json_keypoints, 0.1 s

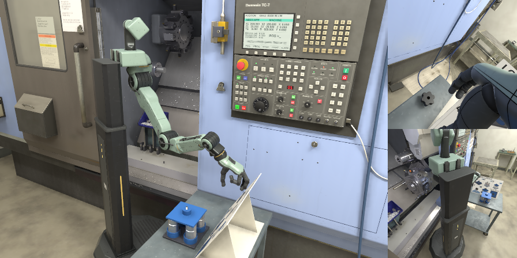R 273 -672 937, 0 3 -100, 69 -72 -2, 72, tips 19 11 149, 31 101 150, 8 102 150, -13 48 80. Base. Camera -581 -1638 1688, 51 79 -34, 85 -53 2
{"arm": {"points": [273.6, -675.6, 1056.9, 241.5, -639.1, 938.0, 305.1, -705.3, 936.0], "thumb": [19.2, 10.6, 148.9], "index": [30.9, 101.4, 149.9], "middle": [8.0, 101.7, 149.6], "ring": [-13.4, 48.4, 79.7]}, "base": [0.0, 0.0, 0.000]}

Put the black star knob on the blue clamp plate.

{"arm": {"points": [304.1, -672.2, 1036.3, 268.1, -642.1, 916.7, 340.5, -698.9, 916.0], "thumb": [19.3, 10.8, 148.9], "index": [30.9, 101.2, 150.6], "middle": [8.0, 101.8, 149.6], "ring": [-13.5, 48.4, 79.2]}}
